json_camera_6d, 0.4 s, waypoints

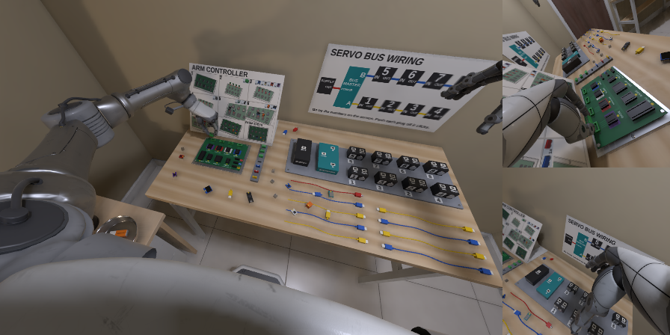R 485 -133 414, -29 53 79, 8 -81 58, 104, tips 9 -10 133, 25 112 135, 6 113 135, -11 113 131. L -182 -155 830, 4 59 81, -98 -15 16, 6, tips 16 -35 133, 17 -66 135, 7 -48 68, -11 -46 60. Base. Head 14 54. Camera 651, 0 -58 -82
{"right": {"position": [0.485, -0.133, 0.414], "rotation": [-0.953, -0.231, -0.198, 0.078, -0.814, 0.576], "gripper": 0.104, "thumb": [0.009, -0.010, 0.133], "index": [0.025, 0.112, 0.135], "middle": [0.006, 0.113, 0.135], "ring": [-0.011, 0.113, 0.131]}, "left": {"position": [-0.182, -0.155, 0.830], "rotation": [-0.210, 0.797, -0.566, -0.977, -0.147, 0.156], "gripper": 0.006, "thumb": [0.016, -0.035, 0.133], "index": [0.017, -0.066, 0.135], "middle": [0.007, -0.048, 0.068], "ring": [-0.011, -0.046, 0.060]}, "base": [0.000, 0.000, 0.000], "head": [0.250, 0.950]}

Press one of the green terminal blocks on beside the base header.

{"right": {"position": [0.486, -0.133, 0.415], "rotation": [-0.953, -0.231, -0.198, 0.077, -0.813, 0.577], "gripper": 0.104, "thumb": [0.009, -0.010, 0.133], "index": [0.025, 0.112, 0.135], "middle": [0.007, 0.113, 0.135], "ring": [-0.011, 0.113, 0.131]}, "left": {"position": [-0.184, -0.150, 0.840], "rotation": [-0.211, 0.797, -0.566, -0.977, -0.153, 0.149], "gripper": 0.000, "thumb": [0.017, -0.050, 0.128], "index": [0.019, -0.051, 0.129], "middle": [0.007, -0.048, 0.068], "ring": [-0.011, -0.046, 0.060]}, "base": [0.000, 0.000, 0.000], "head": [0.252, 0.949]}
